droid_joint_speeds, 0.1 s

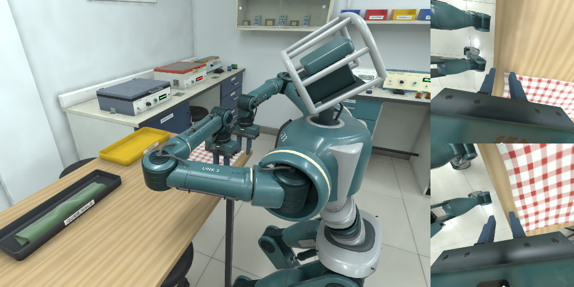R joints 110 40 -98 126 -74 85 -5, 333 -116 66, 0 0 -100, 100 -1 0, 30. L joints 94 28 -81 120 99 -97 2, 337 56 67, -1 -2 -100, 100 -1 -1, 30. Torso joints 254. Base. Camera -66 723 578, 48 -75 -46, -84 -54 0

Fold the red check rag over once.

[-0.01, 0.02, -0.01, -0.01, -0.01, 0.00, -0.02, 0.73, 0.00, -0.02, -0.01, -0.02, 0.00, 0.00, -0.01, 0.73, 0.000, 0.030, -0.154, 0.18]
